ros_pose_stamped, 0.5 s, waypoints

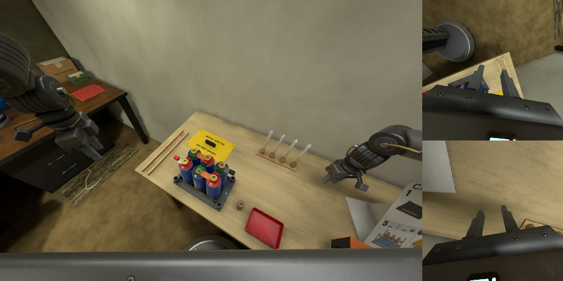R 396 -542 68, 1 0 -100, 1 100 0, 37. L 402 371 298, 0 0 -100, 92 38 0, 37. Base. Camera 125 0 674, 65 -1 -76, -1 -100 0
right_pose: {position: {x: 0.3963, y: -0.5422, z: 0.0676}, orientation: {x: 0.003, y: 1.000, z: 0.002, w: 0.003}}
right_gripper: {position: 0.0374}
left_pose: {position: {x: 0.4023, y: 0.3711, z: 0.2981}, orientation: {x: -0.556, y: -0.831, z: -0.001, w: 0.002}}
left_gripper: {position: 0.0374}
base: {forward: 0.0000, left: 0.0000, turn_left: 0.000}

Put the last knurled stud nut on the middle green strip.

right_pose: {position: {x: 0.4835, y: -0.6335, z: 0.0694}, orientation: {x: 0.010, y: 1.000, z: 0.000, w: 0.002}}
left_pose: {position: {x: 0.4039, y: 0.3703, z: 0.2977}, orientation: {x: -0.556, y: -0.831, z: -0.001, w: 0.003}}
base: {forward: -0.0002, left: 0.0000, turn_left: 0.000}
